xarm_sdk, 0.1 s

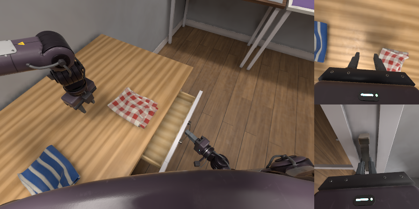R 406 -202 720, 83 54 -11, 8 8 99, 10. L 475 249 964, 8 13 -99, 84 -54 0, 43. Base. Head -6 57. Camera 125 -6 1477, 54 -5 -84, -10 -100 0
right.set_servo_cartesian([405.9, -202.3, 720.1, 96.2, 1.4, 123.3])
right.set_gripper_position(75)
left.set_servo_cartesian([474.7, 249.4, 963.6, -179.9, -8.6, 57.0])
left.set_gripper_position(333)
base.move(0.0, 0.0, 0.0)
head.move(-5.7, 57.2)

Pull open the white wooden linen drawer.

right.set_servo_cartesian([393.6, -221.9, 719.6, 96.7, 0.1, 123.0])
right.set_gripper_position(4)
left.set_servo_cartesian([474.7, 249.4, 963.7, -180.0, -8.7, 57.0])
base.move(-0.2, 0.1, 0.0)
